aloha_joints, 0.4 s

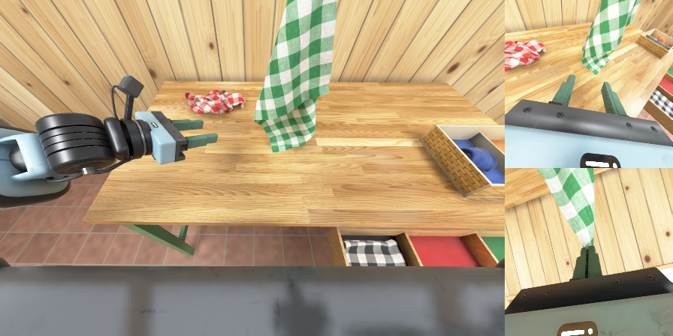R joints 155 23 -78 87 -114 90 -115, 611 -104 1314, 87 -1 -50, 4 100 5, 2. L joints 96 61 -67 136 -130 41 36, 495 111 981, 60 -68 -43, -75 -66 0, 50. Torso joints 361. Base. Head 0 55. Camera 202 0 1251, 57 0 -82, 0 -100 0
[1.676, 1.070, -1.176, 2.366, -2.270, 0.710, 0.633, 0.46, 2.699, 0.406, -1.368, 1.514, -1.993, 1.572, -2.009, 0.02, 0.361, 0.000, 0.000, 0.000, 0.001, 0.960]

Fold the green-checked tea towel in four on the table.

[1.675, 1.071, -1.176, 2.366, -2.269, 0.709, 0.632, 0.46, 2.703, 0.353, -1.381, 1.491, -2.043, 1.624, -1.819, 0.00, 0.361, 0.000, 0.000, 0.000, 0.001, 0.960]
